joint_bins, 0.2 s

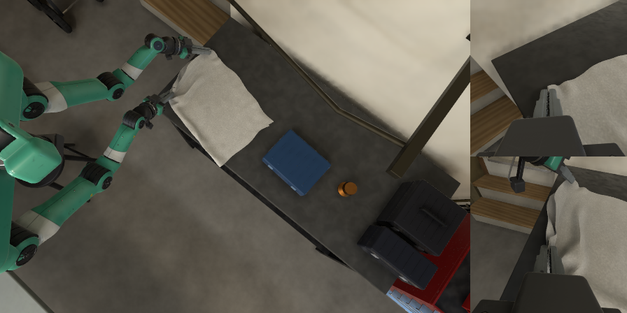R joints -60 40 52 -2 -40 2, 331 359 25, 41 67 -62, 85 -53 0, 4. L joints 44 34 66 32 -54 -39, 503 542 36, 79 17 -59, 21 -98 0, 2. Torso joints 258. Base. Camera 587 -144 1139, 0 19 -98, 100 -6 -1

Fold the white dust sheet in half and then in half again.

128 128 131 128 125 128 0 128 128 131 127 125 130 0 131 128 128 128
